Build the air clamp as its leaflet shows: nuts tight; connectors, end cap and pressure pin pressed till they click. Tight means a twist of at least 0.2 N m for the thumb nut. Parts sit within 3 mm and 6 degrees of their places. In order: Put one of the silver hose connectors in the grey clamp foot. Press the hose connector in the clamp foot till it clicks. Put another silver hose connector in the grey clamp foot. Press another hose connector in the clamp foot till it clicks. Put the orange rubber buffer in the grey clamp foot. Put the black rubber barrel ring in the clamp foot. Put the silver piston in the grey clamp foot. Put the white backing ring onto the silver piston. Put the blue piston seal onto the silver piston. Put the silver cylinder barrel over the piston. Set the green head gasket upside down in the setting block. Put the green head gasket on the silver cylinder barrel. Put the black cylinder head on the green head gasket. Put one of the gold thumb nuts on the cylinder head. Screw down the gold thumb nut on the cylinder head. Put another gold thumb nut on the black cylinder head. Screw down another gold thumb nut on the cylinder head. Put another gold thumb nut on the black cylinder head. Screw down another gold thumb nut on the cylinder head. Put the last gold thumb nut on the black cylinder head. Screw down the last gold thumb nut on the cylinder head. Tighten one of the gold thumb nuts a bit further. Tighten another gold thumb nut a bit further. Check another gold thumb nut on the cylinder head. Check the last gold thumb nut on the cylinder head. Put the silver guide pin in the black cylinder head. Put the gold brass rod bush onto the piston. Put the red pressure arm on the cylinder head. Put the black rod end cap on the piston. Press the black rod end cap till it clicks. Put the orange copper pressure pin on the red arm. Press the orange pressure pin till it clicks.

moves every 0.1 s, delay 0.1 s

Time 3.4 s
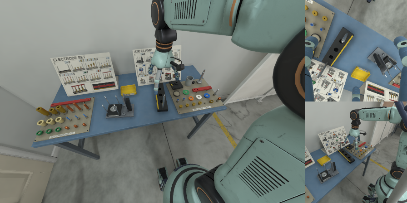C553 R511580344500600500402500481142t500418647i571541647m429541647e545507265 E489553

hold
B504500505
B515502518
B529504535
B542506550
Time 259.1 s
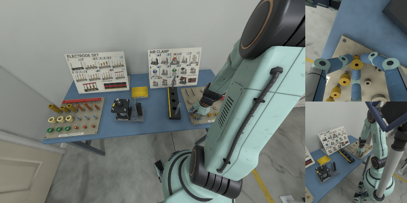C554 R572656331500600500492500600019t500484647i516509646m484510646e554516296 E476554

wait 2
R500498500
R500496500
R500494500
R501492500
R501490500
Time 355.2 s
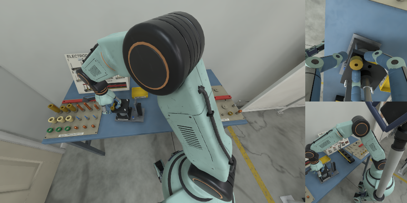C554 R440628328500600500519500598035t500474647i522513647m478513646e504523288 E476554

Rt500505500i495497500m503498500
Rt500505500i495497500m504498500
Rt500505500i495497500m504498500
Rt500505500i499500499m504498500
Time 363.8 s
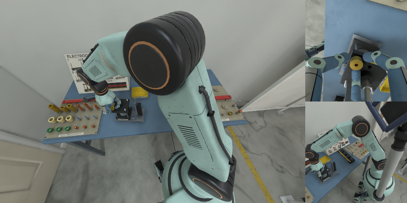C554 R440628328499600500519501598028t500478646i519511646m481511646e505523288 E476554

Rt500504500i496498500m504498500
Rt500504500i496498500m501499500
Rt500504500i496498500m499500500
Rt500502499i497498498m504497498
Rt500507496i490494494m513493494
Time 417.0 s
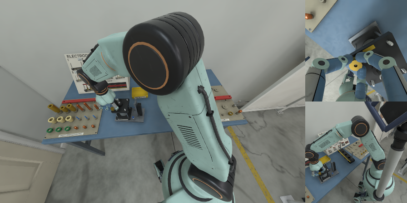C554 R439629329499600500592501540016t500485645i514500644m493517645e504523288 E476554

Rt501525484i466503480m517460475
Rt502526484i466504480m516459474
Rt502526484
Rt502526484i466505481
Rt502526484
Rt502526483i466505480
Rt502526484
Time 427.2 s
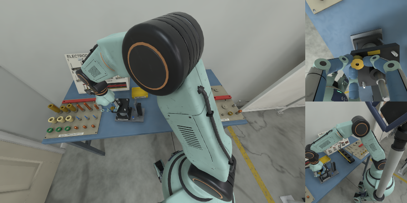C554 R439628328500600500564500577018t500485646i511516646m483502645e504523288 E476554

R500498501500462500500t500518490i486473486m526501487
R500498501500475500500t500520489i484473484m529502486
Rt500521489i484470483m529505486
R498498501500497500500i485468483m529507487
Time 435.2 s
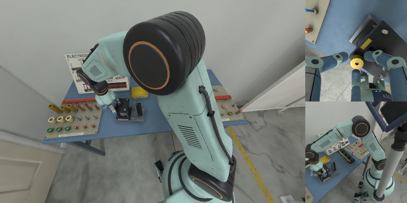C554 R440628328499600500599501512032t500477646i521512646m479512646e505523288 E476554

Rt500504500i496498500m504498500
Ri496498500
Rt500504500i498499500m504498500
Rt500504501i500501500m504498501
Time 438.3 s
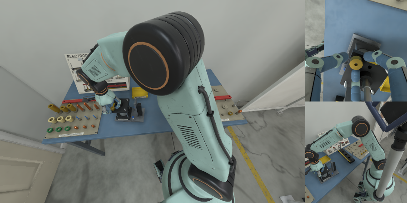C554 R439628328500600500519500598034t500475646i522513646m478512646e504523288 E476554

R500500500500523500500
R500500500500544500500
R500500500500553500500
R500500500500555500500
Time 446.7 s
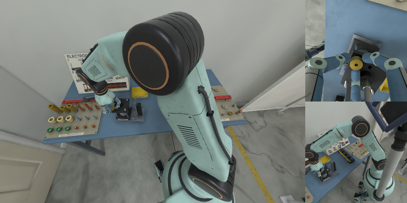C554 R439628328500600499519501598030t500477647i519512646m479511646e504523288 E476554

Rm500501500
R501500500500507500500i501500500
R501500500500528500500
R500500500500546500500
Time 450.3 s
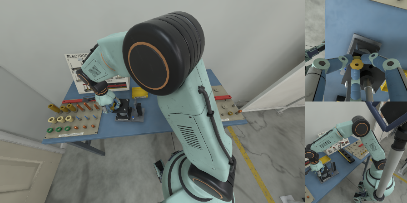C554 R440628328500600500520500598018t500485646i515510646m484508646e504523288 E476554

hold
Rt500510496i488490494m515495493
R499499501t500502499i497498499m504499499
Rt500498500i501501500m499501500
Rt500497500i503502500m497502500
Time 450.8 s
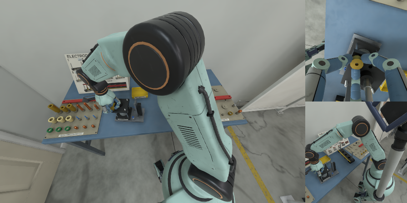C554 R440628328500600499519501598020t500483646i515511647m483509647e504523288 E476554

Rt500493500i506503500m495503500
Rt500492500i506502500m495504500
Rt500494500i504501500m497503500
Rt500498500
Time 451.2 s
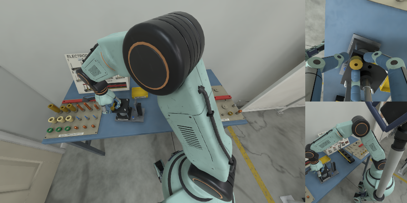C554 R439628328500600499519501598035t500475646i521513646m478513647e504523288 E476554

R501500500500507500500
R500500500500528500500
R500501500500546500500
R500501500500553500500
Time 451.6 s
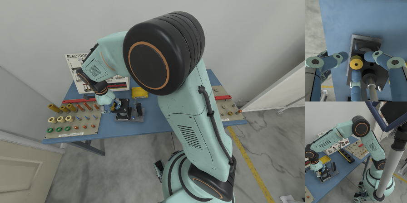C554 R439628328500600500546501589035t500475646i522513646m477513647e504523288 E476554

R500501500500555500500
R500500500500555500500
R500500500500548500500
R500500500500527500500
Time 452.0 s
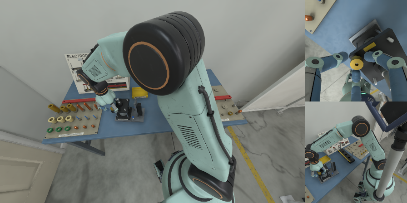C554 R439628328499600500596501527035t500475646i522513646m477513647e504523288 E476554

hold
hold
Rt500502500i498499500m502499500
Rt500505500i496497500m504498500
Rm504498500
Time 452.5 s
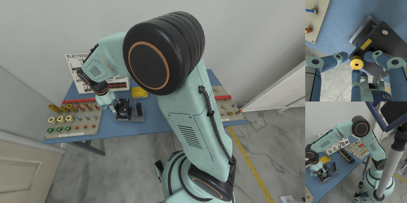C554 R439628328499600500599501512034t500475646i522513646m478513647e504523288 E476554

Rt500505500i496497500m504497500
Rt500505500i496498500m504497500
Rt500505500i496498500m504497500
Rt500505500i500500499m505498500
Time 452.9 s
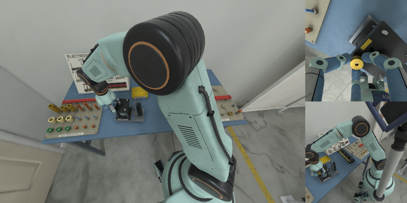C554 R439628328499600500599501512023t500481647i517510647m482510647e504523288 E476554

Rt500504498i493496497m506497497
Rt500510494i486492492m513492492
Rt500510494i484491492m514491491
Rm514492492
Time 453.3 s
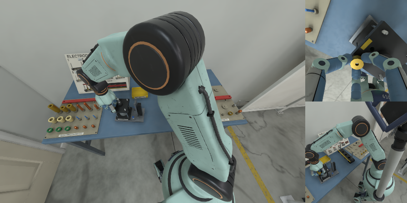C554 R439628328499600500599501512020t500483646i517509646m484509647e504523288 E476554

Rm514493493
Rm514494493
R500499500500490500500
R500499500500477500500
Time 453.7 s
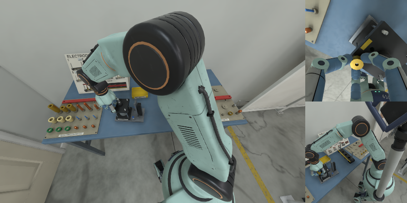C554 R440629328499600500599501513019t500484646i516509646m484508646e504523288 E476554

R500499500500464500500
R500499500500453500500
R500499500500448500500t500511495i486490492m516493492
R500499500500447500500t500513494i484489491m519492490
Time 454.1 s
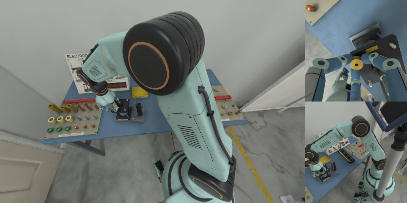C554 R440628328500600500580500559019t500484646i515510646m484508646e504523288 E476554

R500499500500455500500t500514493i482488489m521492488
R499499500500466500500i482487489
R499499500500480500500i483487489
hold
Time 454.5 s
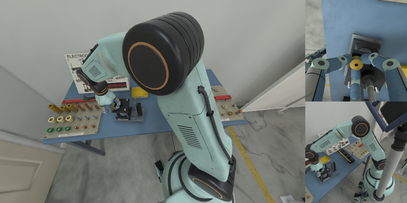C554 R440628328500600500526500597018t500484646i514510646m483508646e504523288 E476554

hold
Rt500513494i485489491m519492490
Rt500506497i493495496m509497496
Rt500499500i501500500m499500500
R500499499t500497500i502501500m498501500
Rt500496500i504502500m497502500
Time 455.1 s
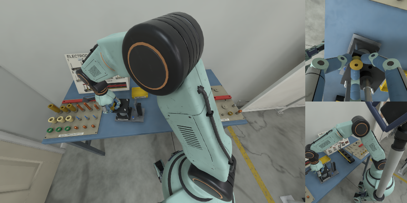C554 R439628328500600500520500598022t500482646i516510646m481508647e504523288 E476554

Rt500493500i506503500m496504500
R500500500
Ri504501500
Rm500501500
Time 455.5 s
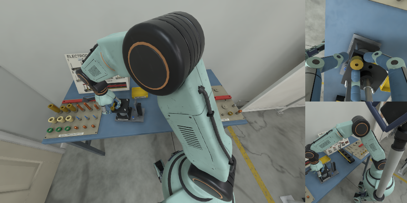C554 R439628328500600500520500598034t500475646i521513646m477512647e504523288 E476554

R500500500500516500500
R500500500500539500500
R500500500500552500500
R500500501500555500500
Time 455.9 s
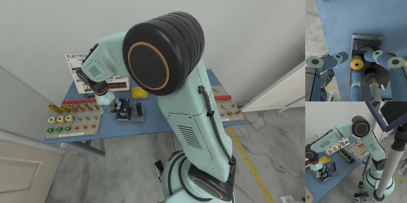C554 R439628328500600500555500584035t500475646i522513646m478513647e504523288 E476554

R500500501500555500500
R500500500500554500500
R501500500500538500500
R500500500500516500500
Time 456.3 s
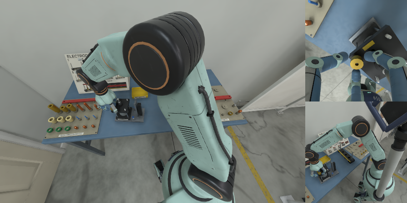C554 R440628328500600500598500519035t500475646i522513646m478513647e504523288 E476554

R500500500
R500500500500500500500
Rt500501501i499499501m502499500
Rt500504501i497498501m505497500
Rt500505500i496498500
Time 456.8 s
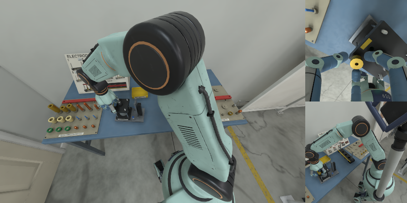C554 R440628328500600500599500512034t500475647i522513647m479512647e504523288 E476554

Rt500506500i495497500m505497500
Rt500506500i495497500m505497500
Rt500505500i495497500m505497500
Rt500502499i497499499m503499499
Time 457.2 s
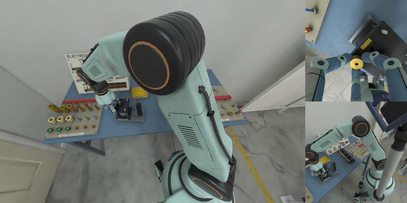C554 R440628328500600500599500512022t500482647i518510647m483509647e504523288 E476554

Rt500508496i490494494m510494494
R500501500t500514493i483490490m518490489
Rt500516491i479488487m521488486
Ri480489488m520489488
Rt500515492
Ri479490488
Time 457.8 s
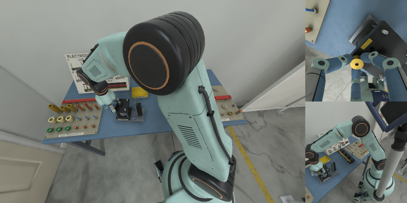C554 R440628328500600500599500513019t500484646i517508646m485508646e504523288 E476554

R500499500500490500500
R500499500500477500500
R500499500500463500500
R500499499500453500500i481488488m522492488
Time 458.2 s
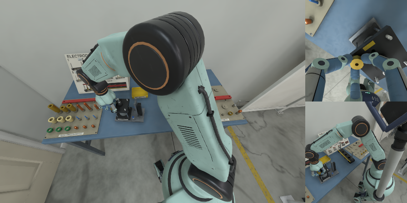C554 R440628328500600500590500544018t500484646i515510646m484506646e504523288 E476554

R500500500500448500500
R500500500500448501500
R500499500500455501500
R499499500500466500500t500514493i482487488m523493488
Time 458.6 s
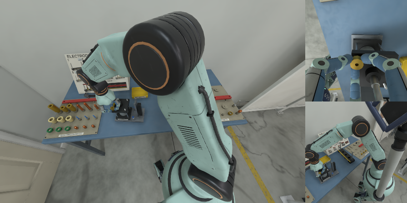C554 R440628328499600500537501593018t500484646i515510646m484507646e504523288 E476554

R499499500500480500500
R499499500500493500500
hold
hold
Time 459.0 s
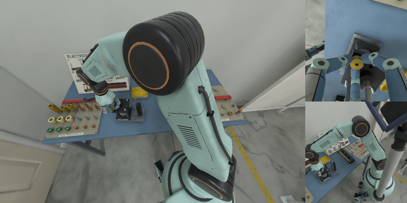C554 R440628328500600500519500598018t500484646i515509646m484507646e504523288 E476554

Rt500509496i488491493m515495493
R499500500t500502499i497498499m504499499
Rt500499500i501501500m499501500
R499500500t500497500i503502500m497502500
Rt500493500i506503500m495503500
Rt500492500i506503500m495504499
Rt500495500i504501500
Rm499502500
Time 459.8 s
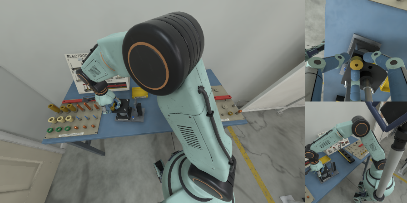C554 R439628328500600500520500598032t500476646i521513646m478511647e504523288 E476554

R500500500500506500500
R500500500500527500500
R500499500500547500500
R500499500500554500500
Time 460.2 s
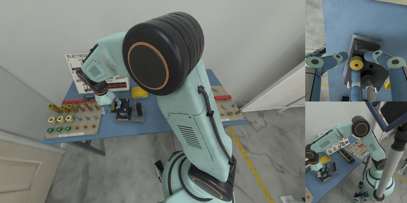C554 R439628328500600500537500593035t500475646i522513646m477513647e504523288 E476554

R500500501500555500500
R500501501500555500500
R500500500500549500500
R501500500500528500500
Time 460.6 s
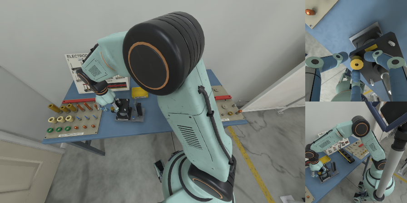C554 R439628328500600500593501536035t500475646i522513646m477513647e504523288 E476554

hold
R500500500
hold
Rt500504500i496498500m505498500
hold
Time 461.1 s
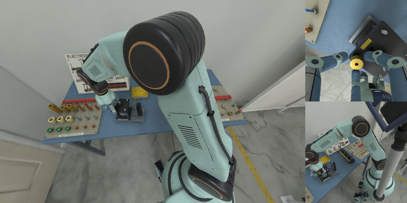C554 R440628328499600500599501512035t500475646i522513646m477513647e504523288 E476554

Rt500504501m505498500
Rt500504501i496498501m505497500
Rt500504500i496498500m504497500
Rt500506500i496498500m505497500
